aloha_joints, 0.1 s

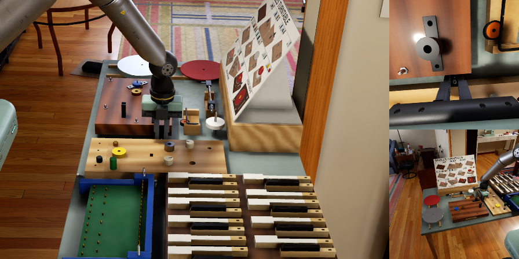R joints -18 44 1 101 -1 35 -71, 540 168 786, 0 0 -100, 100 0 0, 14. Torso joints 484. Base. Camera 544 -1274 1673, 5 86 -51, 100 -3 5
[-0.312, 0.765, 0.016, 1.763, -0.019, 0.617, -1.235, 0.12, 0.484, 0.000, 0.000, 0.000]

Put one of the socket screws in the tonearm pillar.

[-0.312, 0.765, 0.016, 1.763, -0.019, 0.617, -1.234, 0.00, 0.484, 0.000, 0.000, 0.000]
